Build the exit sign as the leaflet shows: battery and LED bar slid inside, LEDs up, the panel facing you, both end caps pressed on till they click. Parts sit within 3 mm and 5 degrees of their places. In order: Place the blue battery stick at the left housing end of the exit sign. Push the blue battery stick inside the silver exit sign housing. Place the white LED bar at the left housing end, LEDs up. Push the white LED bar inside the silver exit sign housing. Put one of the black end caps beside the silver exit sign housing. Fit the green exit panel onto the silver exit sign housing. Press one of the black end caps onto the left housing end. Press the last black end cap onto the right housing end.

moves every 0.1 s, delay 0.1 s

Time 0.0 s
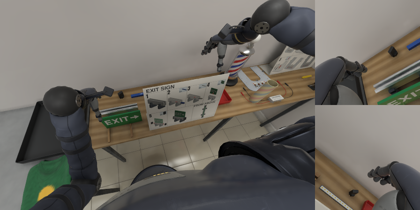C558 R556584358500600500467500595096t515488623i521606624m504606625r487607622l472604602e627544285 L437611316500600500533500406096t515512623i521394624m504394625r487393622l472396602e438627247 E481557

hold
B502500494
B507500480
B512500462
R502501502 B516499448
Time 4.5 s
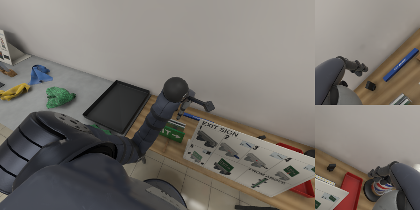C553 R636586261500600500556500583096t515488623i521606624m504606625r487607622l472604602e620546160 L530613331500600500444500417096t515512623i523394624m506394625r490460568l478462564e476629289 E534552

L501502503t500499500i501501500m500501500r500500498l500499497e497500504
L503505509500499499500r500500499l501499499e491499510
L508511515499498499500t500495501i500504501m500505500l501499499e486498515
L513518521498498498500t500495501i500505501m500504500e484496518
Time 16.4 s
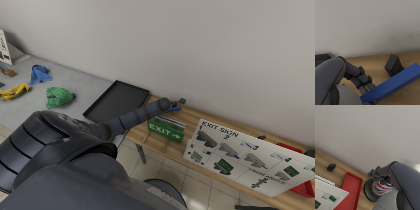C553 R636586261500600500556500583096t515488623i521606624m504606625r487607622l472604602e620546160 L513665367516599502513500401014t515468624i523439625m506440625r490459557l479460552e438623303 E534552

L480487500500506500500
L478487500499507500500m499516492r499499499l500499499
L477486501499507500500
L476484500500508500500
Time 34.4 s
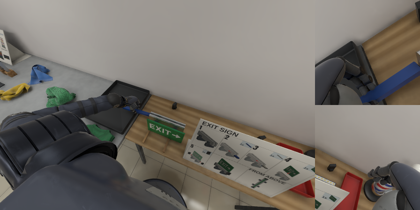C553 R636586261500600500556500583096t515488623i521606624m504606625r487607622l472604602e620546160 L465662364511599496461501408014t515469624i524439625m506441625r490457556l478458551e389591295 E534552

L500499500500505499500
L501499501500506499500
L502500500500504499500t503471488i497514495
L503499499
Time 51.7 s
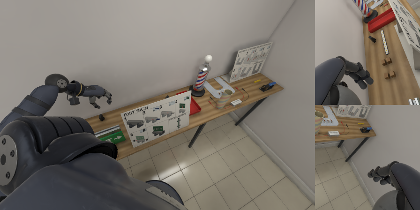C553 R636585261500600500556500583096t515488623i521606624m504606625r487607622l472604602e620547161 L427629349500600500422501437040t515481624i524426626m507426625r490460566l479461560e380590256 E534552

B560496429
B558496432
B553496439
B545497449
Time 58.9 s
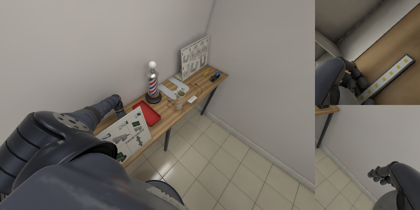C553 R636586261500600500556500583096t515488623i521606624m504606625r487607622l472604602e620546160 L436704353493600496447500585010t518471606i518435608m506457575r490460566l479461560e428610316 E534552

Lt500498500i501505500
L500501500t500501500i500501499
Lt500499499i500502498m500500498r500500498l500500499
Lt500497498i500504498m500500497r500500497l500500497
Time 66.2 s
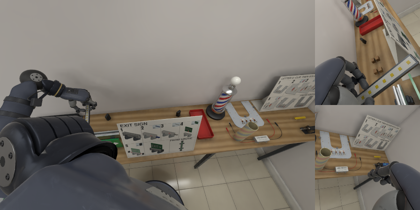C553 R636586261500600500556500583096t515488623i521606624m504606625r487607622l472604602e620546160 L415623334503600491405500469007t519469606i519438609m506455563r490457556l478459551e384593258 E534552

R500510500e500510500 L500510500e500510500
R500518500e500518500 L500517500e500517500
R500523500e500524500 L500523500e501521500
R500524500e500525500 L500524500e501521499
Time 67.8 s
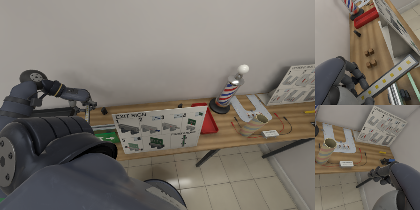C553 R636586261500600500556500583096t515488623i521606624m504606625r487607622l472604602e620546160 L415623334503600491405500469007t519469606i519438609m506455563r490457556l478459551e384594258 E534552

L484504497501493501500
L475508496501489502500
L468510495501485502500i500505497
L465510494501483502500e511514484
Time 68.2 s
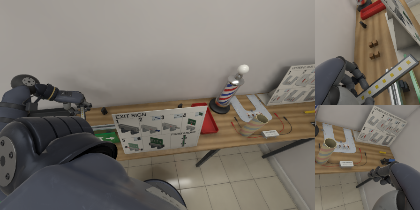C553 R636586261500600500556500583096t515488623i521606624m504606625r487607622l472604602e620546160 L408625333502600492409499459007t519469606i519438609m506455563r490457556l478459551e385595254 E534552

L464510493500483503500e513516487
L464512493500483503500
L464513494500483503500
L466515494500483503500
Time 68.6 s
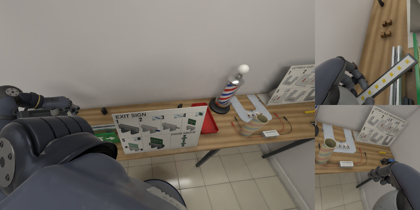C553 R636586261500600500556500583096t515488623i521606624m504606625r487607622l472604602e620546160 L390631329501600493425496434007t519469606i518438608m506455563r490457556l478459551e390599247 E534552

L468516495500482503500
L471518496500482503500
L472519496500483503500
L472519496500483503500
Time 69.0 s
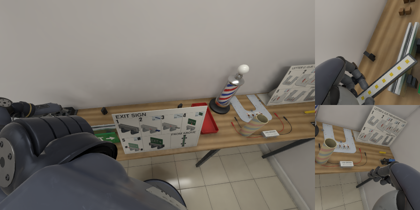C553 R636586261500600500556500583096t515488623i521606624m504606625r487607622l472604602e620546160 L376638327499600493446493416007t519469606i518438608m506455563r490457556l478459551e393601243 E534552

L473521497500483503500
L474523497499483503500
L476525497499483503500
L478528497499482503500
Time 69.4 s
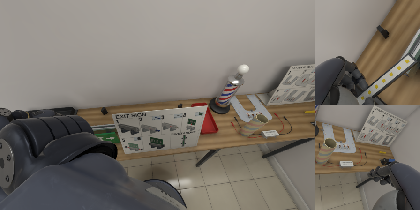C553 R636586261500600500556500583096t515488623i521606624m504606625r487607622l472604602e620546160 L365647326497600491467491406007t519469606i518438608m506455563r490457556l478459551e395604242 E534552

L480529496499482503500
L482529497499484502500
L485528498499486502500
L493522500499489502500
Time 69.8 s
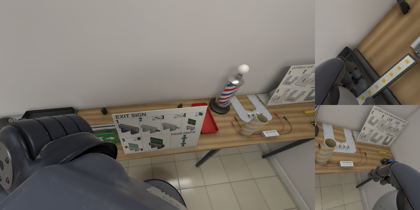C553 R636586261500600500556500583096t515488623i521606624m504606625r487607622l472604602e620546160 L355661324497599488496488401007t519469606i518438608m506455563r490457556l478459551e399608242 E534552

L502515501499492502500
L508507501500496501500
L511502501
L508501500
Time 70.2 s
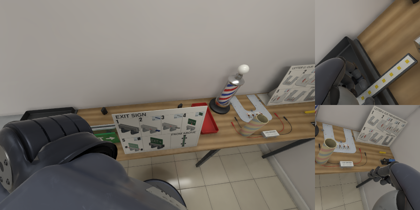C553 R636586261500600500556500583096t515488623i521606624m504606625r487607622l472604602e620546160 L356667324497599487506488401007t519469606i518438608m506455563r490457556l478459551e402611243 E534552

Lt499497498i501505498
hold
hold
hold
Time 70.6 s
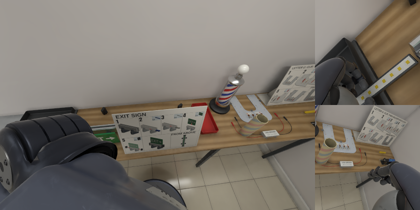C553 R636586261500600500556500583096t515488623i521606624m504606625r487607622l472604602e620546160 L357667324497599487506488401007t518469606i518438608m506455563r490457556l478459551e403612242 E534552

L502500499
hold
L502501499
hold
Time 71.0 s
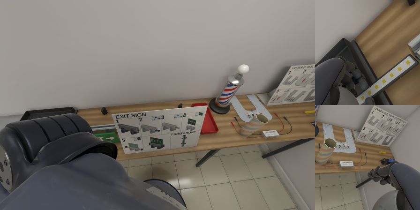C553 R636586261500600500556500583096t515488623i521606624m504606625r487607622l472604602e620546160 L358667324497599487506488401007t518469606i518438608m506455563r490457556l478459551e403612242 E534552

L501500500500499500500
hold
hold
hold
L500499500
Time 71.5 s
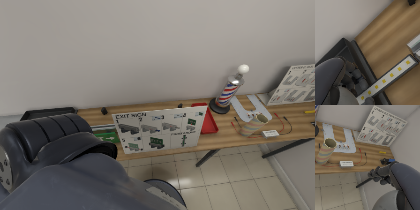C553 R636586261500600500556500583096t515488623i521606624m504606625r487607622l472604602e620546160 L358668324497599487506488401007t518469606i518438608m506455563r490457556l478459551e404612241 E534552

hold
L501499500
L503499500
L504500500
L503500499
L503500500
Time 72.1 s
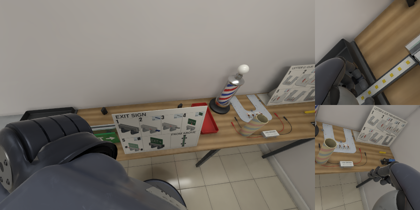C553 R636586261500600500556500583096t515488623i521606624m504606625r487607622l472604602e620546160 L359667324497599487506488401007t518469606i518438608m506455563r490457556l478459551e404613241 E534552

hold
L502500501
L503500500
hold
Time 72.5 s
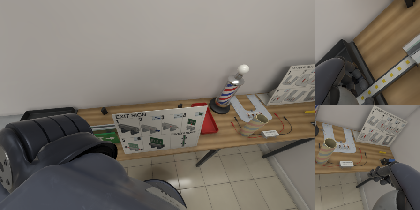C553 R636586261500600500556500583096t515488623i521606624m504606625r487607622l472604602e620546160 L360667324497599487507488401007t518469606i518438608m506455563r490457556l478459551e404613241 E534552

hold
hold
L505499502499501500500
L510499503498502500500
L513499503498502500500
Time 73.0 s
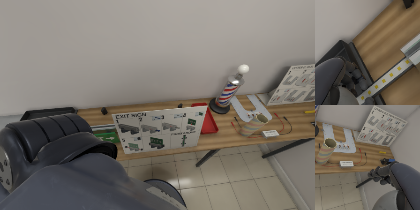C553 R636586261500600500556500583096t515488623i521606624m504606625r487607622l472604602e620546160 L362667324497599487506487401007t518469606i518438608m506455563r490457556l478459551e405613241 E534552

L515499503
L517500503499500500500
L518500502
L517500502
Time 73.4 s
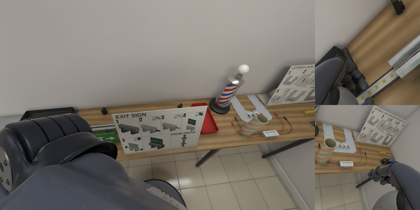C553 R636586261500600500556500583096t515488623i521606624m504606625r487607622l472604602e620546160 L368667326496599485504485401007t518469606i518438608m506455563r490457556l478459551e406614240 E534552

L516500502
L516500502
L513500501t499498499i501504498
L508500501t500499499i500501499
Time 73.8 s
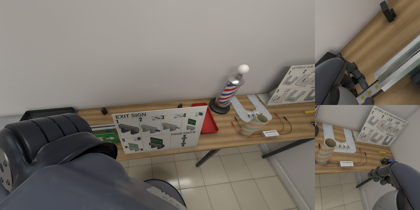C553 R636586261500600500556500583096t515488623i521606624m504606625r487607622l472604602e620546160 L376667327496599484504484401007t518469606i518438608m506455563r490457556l478459551e409616239 E534552

Lt500501500i500499500
Lt500503500i500498500
Lt500504501i500496500
Lt500505500i500495500
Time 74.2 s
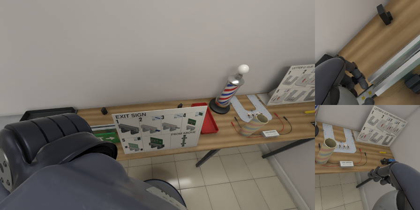C553 R636586261500600500556500583096t515488623i521606624m504606625r487607622l472604602e620546160 L378667327496599484505485401008t518470606i518437608m506455563r490457556l478459551e410616238 E534552

Lt499506501i499493500m500501505r500502504l500500503
Lt499505500m500502507r500501504l500501503
Lm500501509r500502507l501502506
Lm500500506l500502504
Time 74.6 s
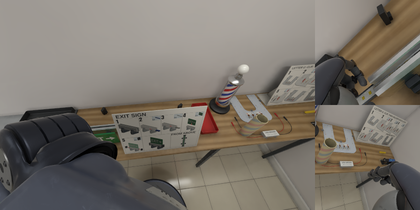C553 R636586261500600500556500583096t515488623i521606624m504606625r487607622l472604602e620546160 L378667327496599484504485401018t517477607i517430608m506457567r490459559l478459553e410616238 E534552

L498500500m500499504r500500504l500500503
L492499499501499498500r500500502l500500502
L484499497503499495500r500500502
L472500496504498491500m500500501
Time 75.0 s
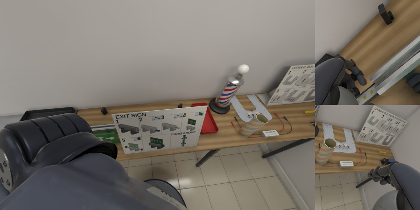C553 R636586261500600500556500583096t515488623i521606624m504606625r487607622l472604602e620546160 L376667327498599485505485401020t517478607i517429608m506456573r490459564l478460558e409616238 E534552

L461500495505497488500r500500501l500500501
L453499494506496487500r500500501
L449499494507496486500
L452501495507497486500
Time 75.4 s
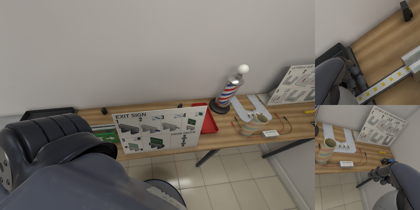C553 R636586261500600500556500583096t515488623i521606624m504606625r487607622l472604602e620546160 L361667325515599493507492401020t517478607i517429608m506456574r490460566l479461559e402612244 E534552

L460504494506497489500t500495500i500505500
L475505491504497493500
L491504489502498495500i500506500
L504501491t500498500i501505500
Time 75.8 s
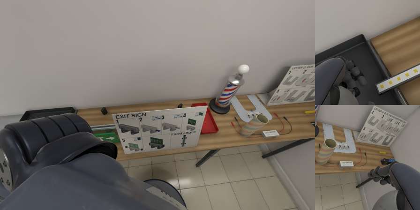C553 R636586261500600500556500583096t515488623i521606624m504606625r487607622l472604602e620546160 L345668322532595503511500401015t517474607i517433608m506456574r490460566l478461559e394606256 E534552

L513500495t500498500
L519501498
L522502501t500497499
L525501503t500501499i500502499
